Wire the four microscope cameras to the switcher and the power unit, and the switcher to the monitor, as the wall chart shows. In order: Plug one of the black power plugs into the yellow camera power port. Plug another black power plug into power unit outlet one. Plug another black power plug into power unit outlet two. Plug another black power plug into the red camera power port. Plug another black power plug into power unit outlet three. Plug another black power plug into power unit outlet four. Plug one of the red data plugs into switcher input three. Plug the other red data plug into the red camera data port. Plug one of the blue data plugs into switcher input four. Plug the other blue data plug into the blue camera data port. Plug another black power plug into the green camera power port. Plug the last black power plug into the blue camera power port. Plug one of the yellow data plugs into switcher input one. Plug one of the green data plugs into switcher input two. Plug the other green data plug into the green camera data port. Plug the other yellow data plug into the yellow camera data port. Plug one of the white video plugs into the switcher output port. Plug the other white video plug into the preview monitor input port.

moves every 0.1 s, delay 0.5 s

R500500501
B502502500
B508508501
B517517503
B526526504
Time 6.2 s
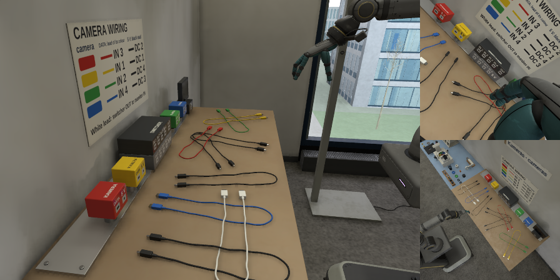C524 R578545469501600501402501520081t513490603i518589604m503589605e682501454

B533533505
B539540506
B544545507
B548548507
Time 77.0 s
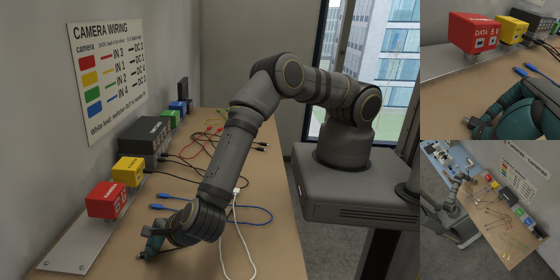C524 R467620371453587489479501598001t513528604i514546605m505536558e535530396

R492485541500508500500
R491487542500511500500
R489490543500514500500t502513496m500501499
R488492543500517500500
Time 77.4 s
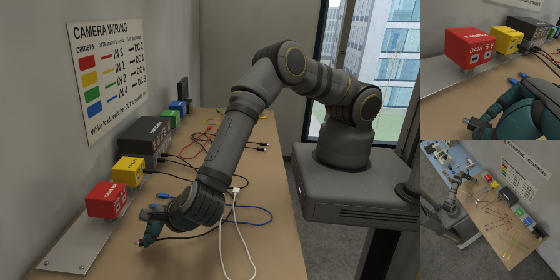C524 R466612375452587490481501598002t513527604i514547605m505536555e536524399

R486494542500519500500
R484497536500517500500
R482499528500513500500
R483501518500508500500
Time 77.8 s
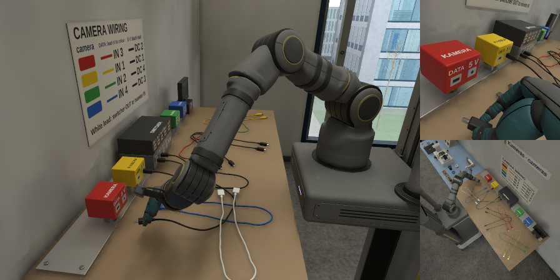C524 R464608388451587495492501600002t513527604i514547605m505537554e536520405

R486502511
R490501506
hold
hold
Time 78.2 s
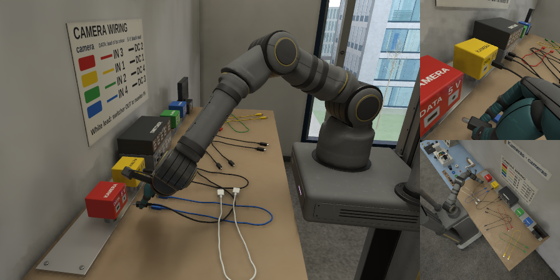C524 R460607398451587503508501600002t513527604i514547605m505537553e534521408

hold
hold
hold
hold
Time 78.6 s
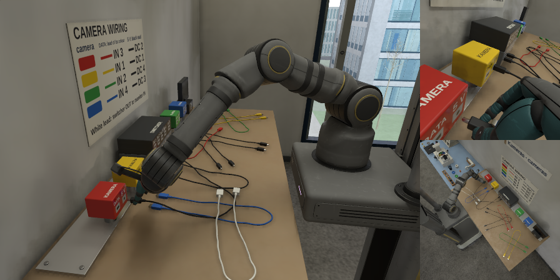C524 R456607402452587505513501599002t513527604i514547605m505537553e532526408

R500499501502503499500
R499499501504506498500
R498499501505507498500
R498499501504506498500
R498499501
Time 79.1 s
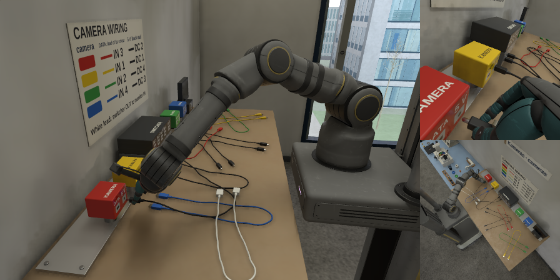C524 R455607402451587505513501599002t513527604i514547605m505537553e532526408

R497499501
R497499501
R496499501
R496500502
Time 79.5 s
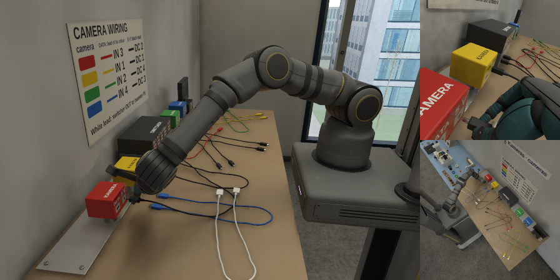C524 R455607402454588512519497598002t513527604i514547605m505537553e531530406

R496500502
R495500501500502500500
R495500500500503500500
R494500500500505500500t503514496i502487495
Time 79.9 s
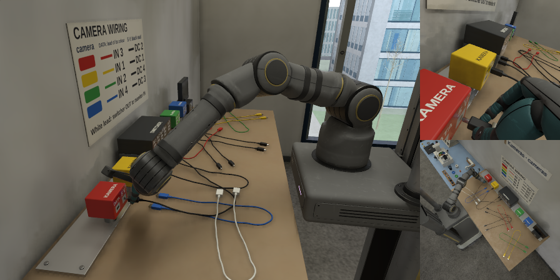C524 R454607402454588513521496598002t513527604i514547605m505537553e530531406

R494500499500505501500t504517494i503484493
R493501500500505501500t504519493i504481492
R493501500500504501500t504521491i504479490
R492501501500503500500t505523490i505476488
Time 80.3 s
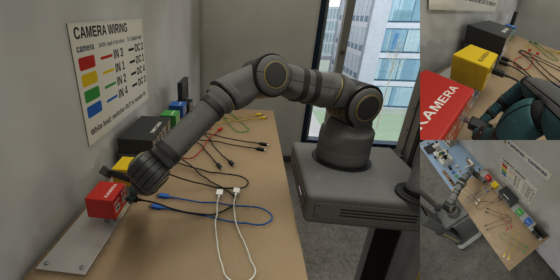C524 R453607402455588514522496597002t513528604i514547605m505537553e530533405

R491500502t506525489i506473486
R490500502t506524489
R490500502
R492501502
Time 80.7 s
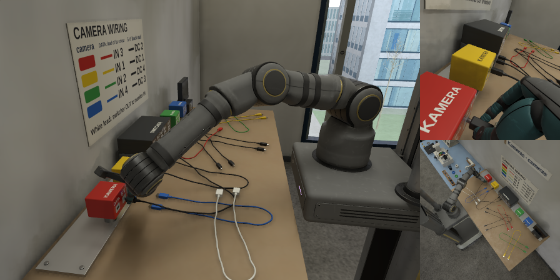C524 R452607402455588516526496596001t512529604i513547606m505537553e529536404

hold
hold
hold
R496501501500498501500t508522490
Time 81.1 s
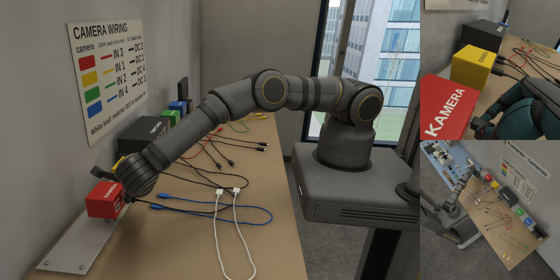C524 R451607402456588517529495596000t511530604i513548606m505537553e529540403

R497501502500497501500
R499501502500495501500
R500501502499495500500
R501500502499495500500
R502500503499495500500
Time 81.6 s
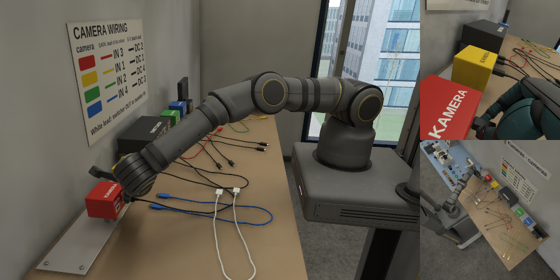C524 R450607402456588518529495596000t510531603i513549606m505537553e529541403

hold
R501500502
hold
Rt506521492i505476488
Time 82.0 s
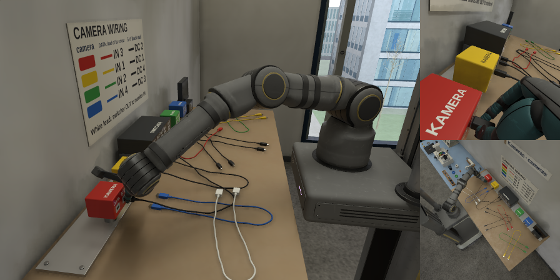C524 R451607402455588515524495597000t512530603i513548606m505537553e529537404

Rt505513496i503483493
Rt505510497i503486494
Rt505513496i503484493
R500500501t504517494i502481491
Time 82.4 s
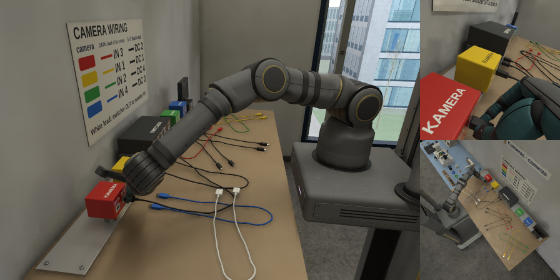C524 R451607403454588514521496598001t513529604i513547606m505537553e529534405

Rt504519493i500478489
R500499500t504522491i499475486
Rt505520492i503479489
Rt506522491i504478489
R502500501t506525489i505476488
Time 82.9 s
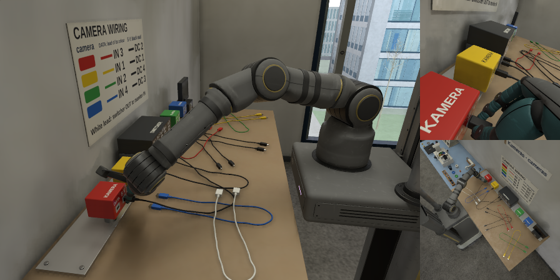C524 R452607403454588514521496598002t515528604i520546606m505537553e530534405

Rt505527488i505475487
hold
Rt505526488
hold
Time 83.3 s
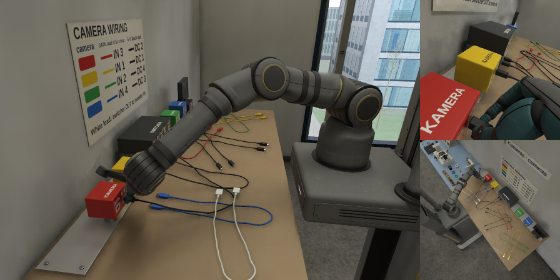C524 R451607403454588513521496598002t514528604i514546605m505537553e530534405

hold
R500499501
R499499501
R497499501
R496499501
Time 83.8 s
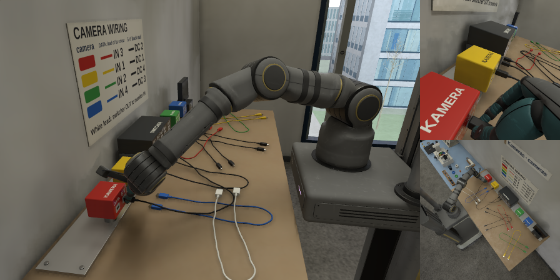C524 R452607403454588513521496598001t515528604i514546605m505537553e530534405

R495500501t505523491i505477488
R495500501t505524490i505475487
Rt506525489i506474486
hold
R498500501
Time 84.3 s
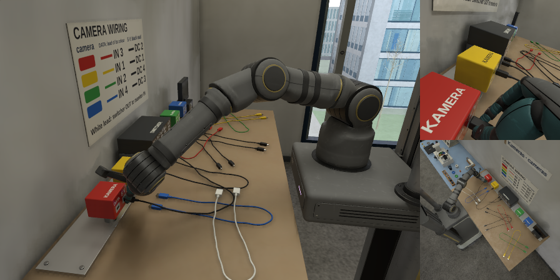C524 R451607403454588513521496598001t514528604i514546606m505537553e530534405

R499500502
R500500502
R501500502
R501500502
hold
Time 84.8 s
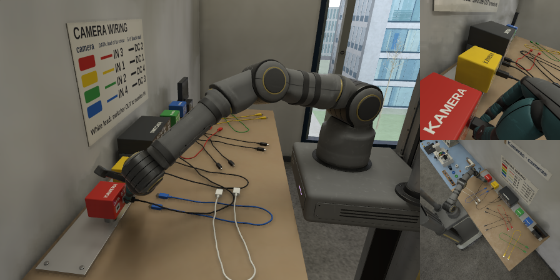C524 R451607403454588514521496598001t513528604i513546606m505537553e529535405

hold
hold
Rt504520492i504480490
Rt501507498i501493497
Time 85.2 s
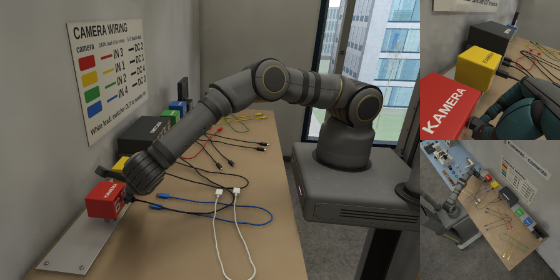C524 R451607403454588513521496598001t514528604i514546606m505537553e529535405

Rt500499500i500501500
Rt500499500
Rt501499500i500502500
Rt501499500i500502500
Rt500495500i499507500m500500501
Rt500493500i499509500m500498503
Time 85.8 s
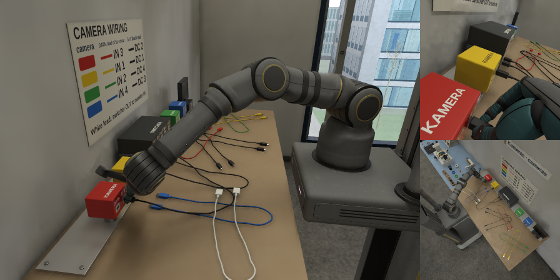C524 R451607403454588513521496598003t514527604i514547605m505537553e529534405

Rt499495500i499507500m500499506
Rt499500500m500500504
Rm500500503
Rm500500502
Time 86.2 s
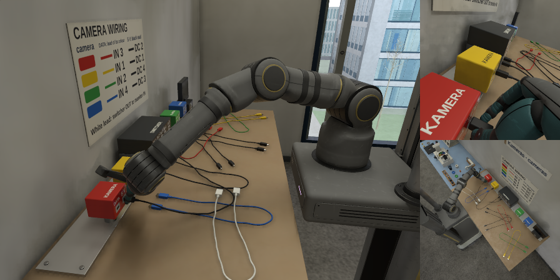C524 R451607403454588513521496598006t514525605i513549606m505537553e529534405

hold
Rm500500502
hold
Rm500500502
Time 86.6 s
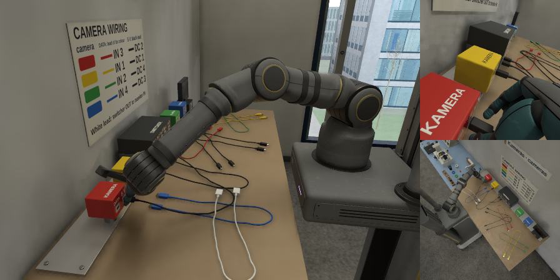C524 R451607403454588513521496598014t513521605i513557606m506536558e529534405

hold
hold
Rm500501501
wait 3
R501499501500499500500
R501500501499498500500
R501500501498496501500
R502500501497495501500
R502500500497494502500
R503500500497494501500
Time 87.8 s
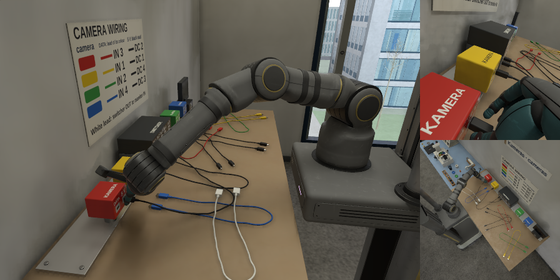C524 R451607403454588513521496598013t513521605i512557606m506537562e529534405

R502500500497495501500
hold
hold
R501499500499499500500
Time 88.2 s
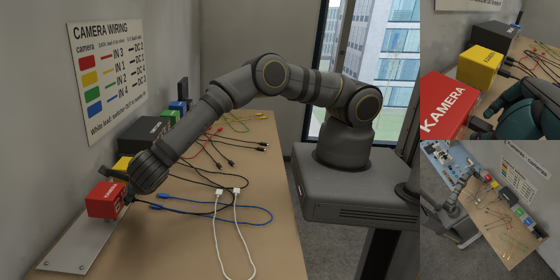C524 R452607403453588509516498599013t513521605i512557606m506537562e530531407

hold
hold
hold
R500500501
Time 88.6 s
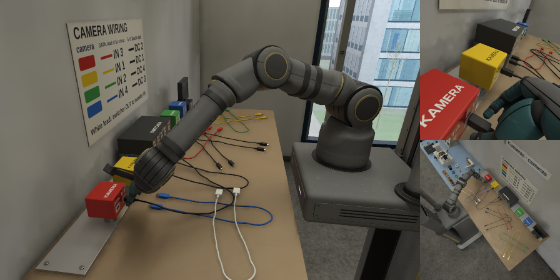C524 R452607402452587505512501599013t513521605i512557606m506537562e531528408

Rt500503500i500496500
Rt500506500i501494500
Ri501494500
Rt500505500i501493500
Rt500505500i500494500
Rt500505500i501494500
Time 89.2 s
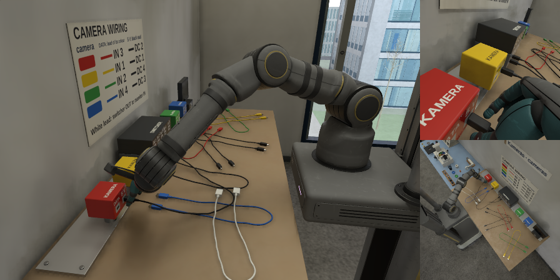C524 R452607402452587505511501599013t513521605i512557606m506537562e531528408

Rt500505498i501494498
Rt501513495i502486494m500500498
Rt502520492i504479490m500500497
Rt502521491i504479490
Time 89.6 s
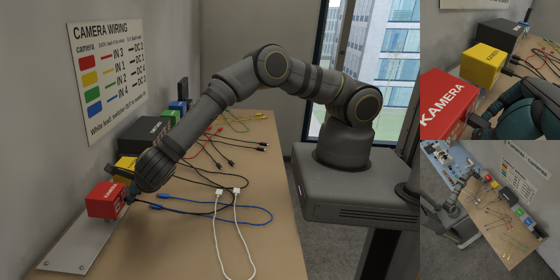C524 R452607402452587505511501599004t513527605i513550606m506537562e531528408

Rt502522491i504478490m500500497
hold
Rm500500497
R498499501
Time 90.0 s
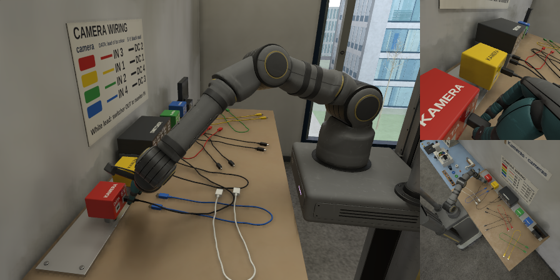C524 R452607402452587505512501599002t513528605i513549606m506537562e531528408

R497499501
R495499501m500500498
R494500500
hold
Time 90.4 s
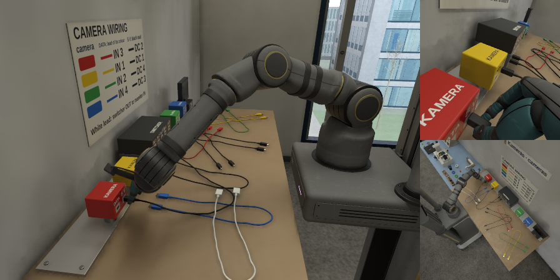C524 R452607402452587505512501599000t513530604i514548606m506537558e531528408

Rt504520492m500500498
R497499500
R498499501
R499499501
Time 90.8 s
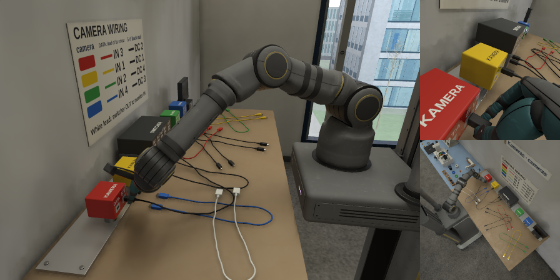C524 R452607402452588505512501599000t512530604i514548606m506537555e530529408

R500499500
R500499500
R500499500
hold
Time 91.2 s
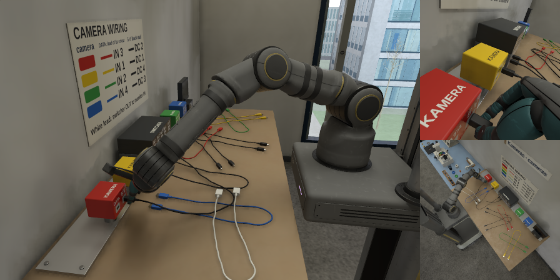C524 R452607402452588505512501599000t511530604i514549606m506537554e530529408

hold
hold
Rt502510497i502488496
Rt499500500i500499500
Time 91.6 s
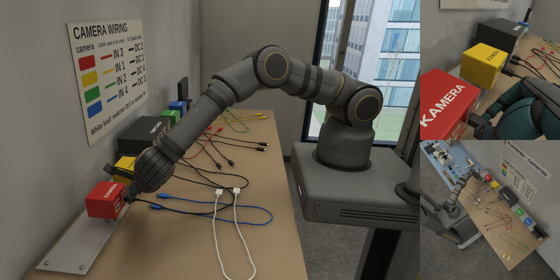C524 R452607402452588505512501599000t513530604i514549606m506537553e531528408

Rt500499500i500501500
Rt500498500i499501500
Ri500501499
Rt500497500i500502499
R500500501t500493500i499507499m500500503
Rt500495500i499508499
Rt500496500i499504500m500500506
Rm499500505
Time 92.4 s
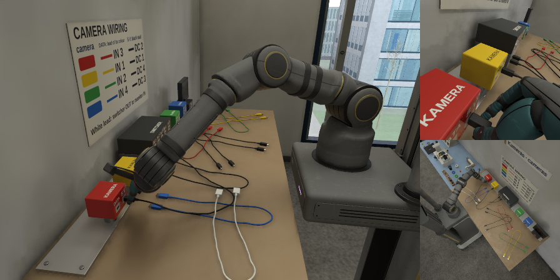C524 R452607402452587505512501599004t512528604i514551607m506537553e531528408

Rm499500505
Ri500499500m500499503
Rm500500502
hold
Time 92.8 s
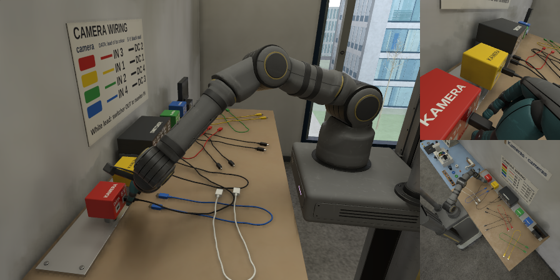C524 R452607402452587505511501599012t512523604i513558605m506537556e531528408

hold
R505494500m500500501
R511488500
R521480498500498500500
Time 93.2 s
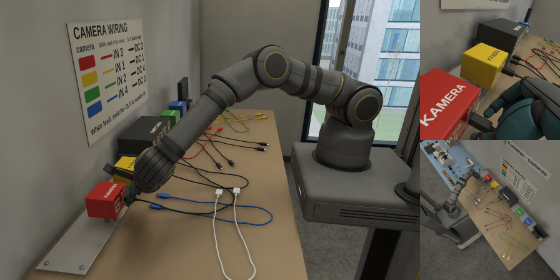C524 R452607402452587505511501599013t512522604i513558606m505536562e531528408

R530475497500496500500
R538473495500493500500
R542474495500491500500
R541476495500490500500
R537479495500490500500
R529483496500492500500
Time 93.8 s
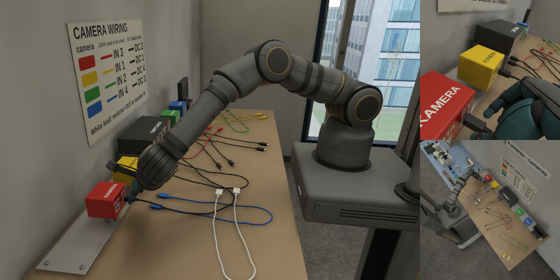C524 R455604402451587504511501599013t512522604i513558606m505536562e533522410

R521488497500494500500
R513493499
hold
hold
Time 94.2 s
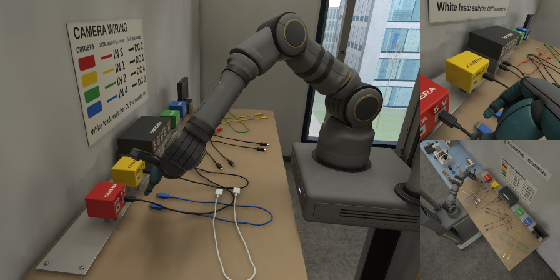C524 R467596400451587500501501600013t512522604i513558606m505536562e542509412

hold
hold
hold
B500494500
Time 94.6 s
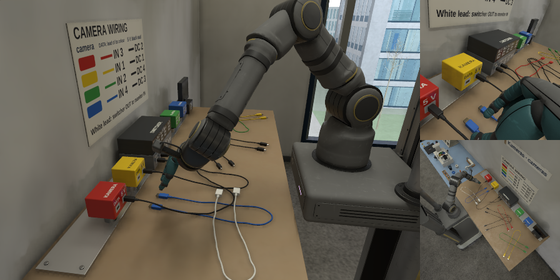C524 R474592398450587496495501600013t512522604i513558606m505536562e546504413

B500484500
B500471500
B501459500
R500499502 B501449501
B501441501
B500435500
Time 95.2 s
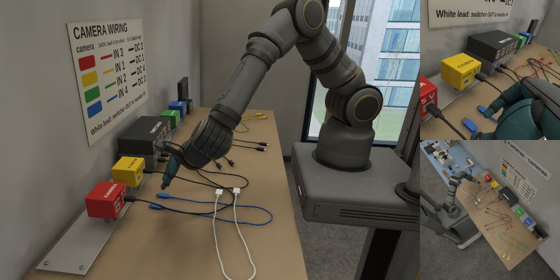C524 R474592399451587497495501600013t512522604i513558606m505536562e546504416

B501431500
B501430501
B501430501
B500433500
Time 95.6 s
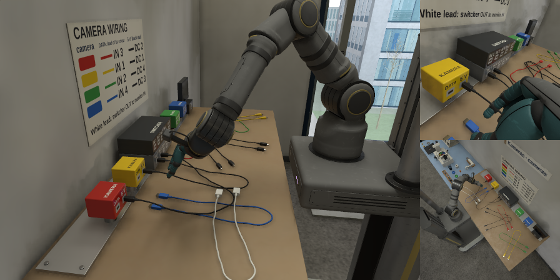C524 R476592417451587496495501600013t512522604i513558606m505536562e549504435

B501439500
B501447501
B501456501
B500467500
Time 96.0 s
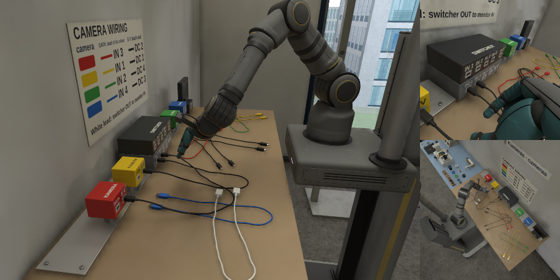C524 R480592444451587496494501600013t512522604i513558606m505536562e552504462

B500480500
B500492500
hold
hold
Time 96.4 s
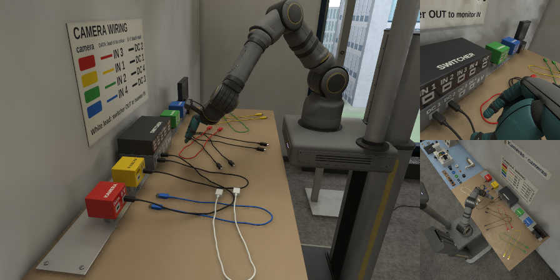C524 R483592466451587496494501600013t512522604i513558606m505536562e555504480

hold
hold
R504502502500497500500t500497500i500502500
R508504502500493500500
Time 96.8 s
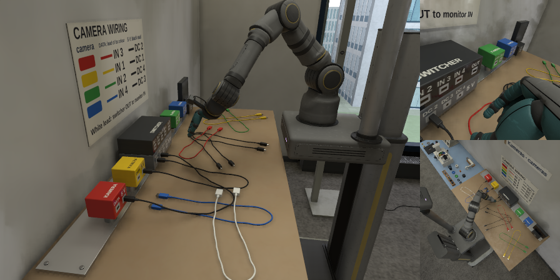C524 R484592475451587496494501600013t512522604i513558606m505536562e556504490

R516508503500488500500
R522511504500483500500
R526514505500480500500
R529515505500478500500
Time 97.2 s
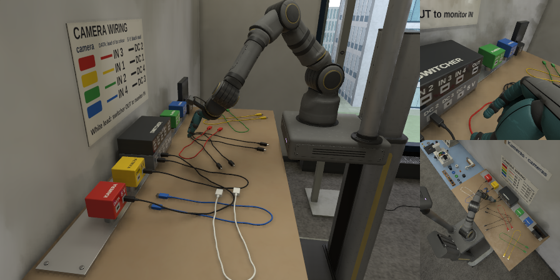C524 R484592475451587496494501600013t512522604i513558606m505536562e556504490

R530516505500477499500
R530516505500477499500
R530516505500477499500
R528515505499477499500
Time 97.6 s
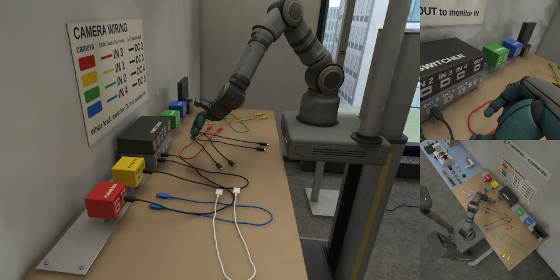C524 R487594475451587491484501599017t512519604i513560606m505536563e558501490

R522512504499477499500
R515510502499477499500
R508508501500477500500
R504507500500477500500
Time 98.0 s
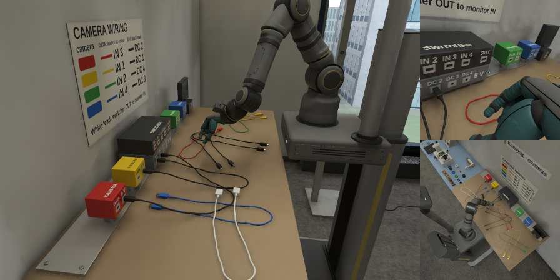C524 R496599476454587481462500592017t512519604i513560606m505536563e564497492

R502506500500477500500
R502505500500477500500
R501505499500477500500
R501505499500477500500
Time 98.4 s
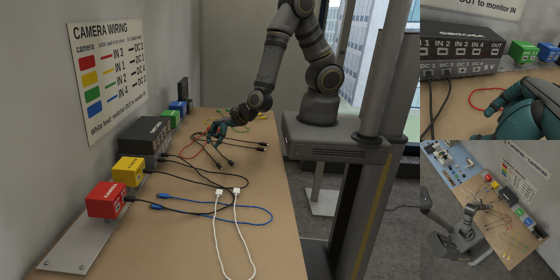C524 R504603476462587469438501578017t512519604i513560606m505536563e567495495

R501505499500477500500
R501505499500477499500
R501505499499476500500
R500505499499476500500
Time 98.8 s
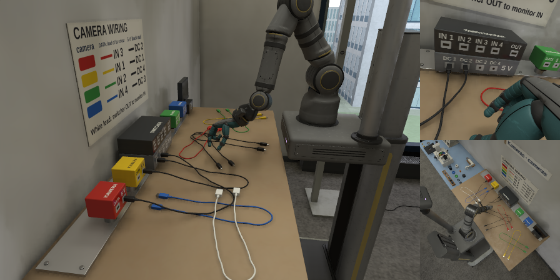C524 R504605475470587461421501561017t512519604i513560606m505536563e566495499

R500505498499476500500
R500505498500477500500
R500505498500477500500
R501505499500477500500
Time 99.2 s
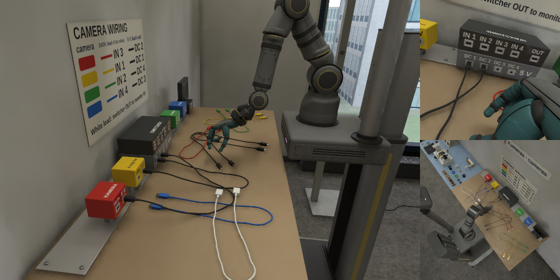C524 R505607474481587455409501541017t512519604i513560606m505536563e565496504

R501505499500476500500
R501505499500476500500
R501505498500477500500
R501506498500477500500
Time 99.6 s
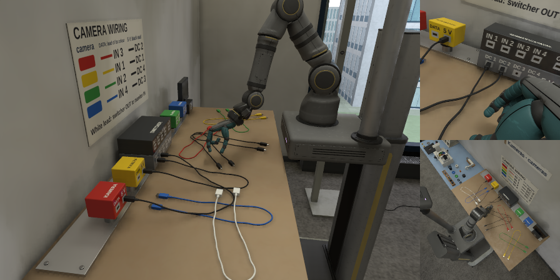C524 R505608473491587452402501520017t512519604i513560606m505536563e563498510

R501507498499478500500
R500510499500479500500e497534547
R500517499500485500500e493535538
R500523499500490501500
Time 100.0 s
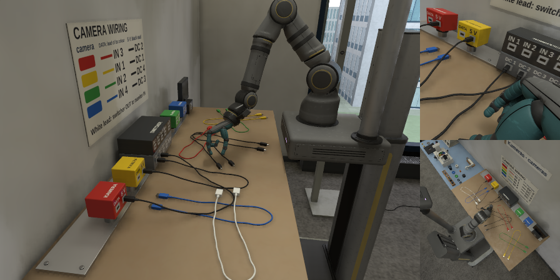C524 R506610472505587451400501492017t512519604i513560606m505536563e561503521

R500523499
R501518498
R500512499
R500508499
